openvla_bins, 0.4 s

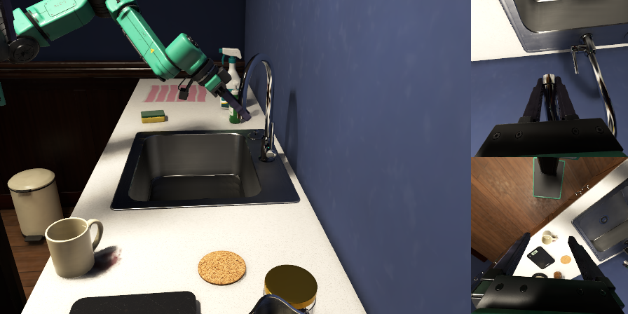R -460 -221 688, -2 90 44, 63 -33 70, 80. L 27 -115 1005, 67 63 38, -10 -43 89, 23. Camera 1460, 2 -90 -44

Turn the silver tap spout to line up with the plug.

128 128 128 128 128 128 255 97 115 149 128 118 123 71
